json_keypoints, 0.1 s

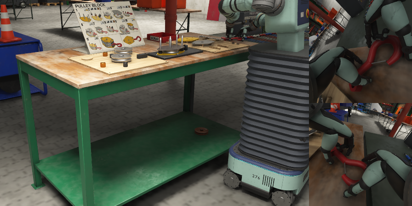R 425 -297 860, 26 46 -85, 87 -50 0, 60, tips 13 -10 103, 12 89 104, 5 37 62. L 478 -250 862, 0 0 -100, -64 77 0, 27, tips 13 -12 104, 13 -67 105, 5 -36 63. Base. Camera -564 1888 1248, 58 -73 -35, -78 -63 1
{"right": {"points": [393.9, -351.7, 962.4, 390.6, -276.8, 860.5, 460.2, -316.8, 860.4], "thumb": [12.5, -10.3, 103.0], "index": [12.4, 88.6, 103.9], "middle": [5.1, 36.6, 62.2]}, "left": {"points": [478.0, -250.2, 982.1, 462.7, -232.3, 862.1, 492.7, -268.4, 862.1], "thumb": [12.9, -11.9, 104.3], "index": [12.9, -66.7, 105.0], "middle": [5.1, -36.3, 62.6]}, "base": [0.0, 0.0, 0.000]}

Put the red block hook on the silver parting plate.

{"right": {"points": [394.1, -351.7, 962.6, 391.0, -276.9, 860.7, 460.1, -316.6, 860.6], "thumb": [12.6, -8.8, 103.5], "index": [12.4, 86.7, 104.3], "middle": [5.0, 36.4, 62.6]}, "left": {"points": [478.5, -251.0, 981.7, 463.1, -233.0, 861.7, 493.3, -269.3, 861.7], "thumb": [12.6, -11.7, 104.3], "index": [12.6, -66.8, 104.9], "middle": [5.1, -36.7, 62.4]}, "base": [0.0, -0.1, 0.000]}
